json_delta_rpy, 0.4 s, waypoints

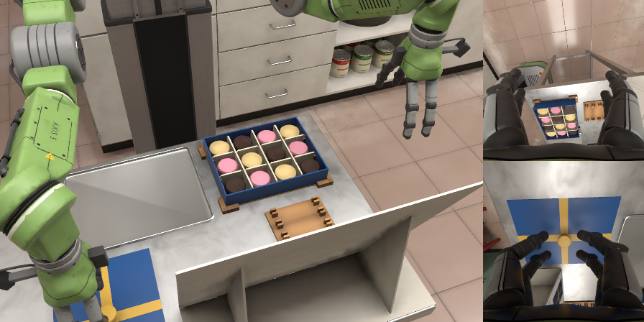R 663 -233 964, 0 1 -100, -100 -3 0, 43, tips 19 -30 147, 18 29 146, -18 29 147, -18 -29 147. L 447 400 1035, 0 0 -100, 99 -13 0, 126, tips 19 73 147, 18 -74 146, -18 -74 146, -18 74 146. Base. Camera 1014 -100 1630, -64 19 -75, 28 96 1

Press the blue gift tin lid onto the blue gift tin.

{"right": {"position": {"x": -0.6, "y": 1.4, "z": -22.0}, "grip": 0.35, "thumb": {"thumb_x": 0.0, "thumb_y": 0.3, "thumb_z": 0.5}, "index": {"index_x": 0.0, "index_y": 0.4, "index_z": 0.1}, "middle": {"middle_x": 0.0, "middle_y": 0.1, "middle_z": -0.4}, "ring": {"ring_x": 0.0, "ring_y": 0.0, "ring_z": -0.4}}, "left": {"position": {"x": 0.3, "y": -0.2, "z": 0.0}, "index": {"index_x": 0.0, "index_y": 0.3, "index_z": 0.0}, "middle": {"middle_x": 0.0, "middle_y": -0.2, "middle_z": -0.1}, "ring": {"ring_x": 0.0, "ring_y": 0.2, "ring_z": -0.1}}, "base": {"forward": -0.1, "left": 0.0, "turn_left": 0.0}}
